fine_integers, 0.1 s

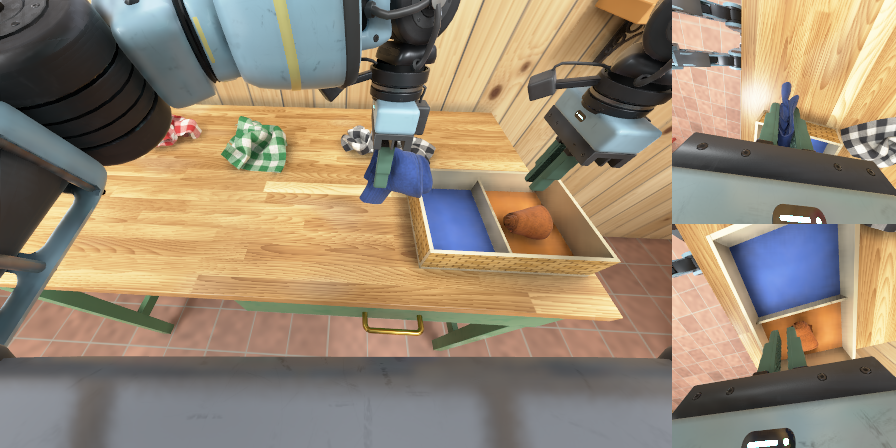R 477 -334 982, 0 0 -100, 99 -11 0, 10. L 482 -74 984, -17 1 -98, 98 -9 -17, 14. Base. Head 0 55. Camera 204 -1 1242, 57 0 -82, 0 -100 0
47686,-33428,98178,23366,20990,-35,1000,48214,-7404,98374,-22209,-20308,1818,1399,0,0,0,12,9600

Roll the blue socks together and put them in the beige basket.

47726,-33344,98181,23364,20989,-49,1000,48296,-7309,98362,-22214,-20321,1832,979,21,-2851,0,11,9600
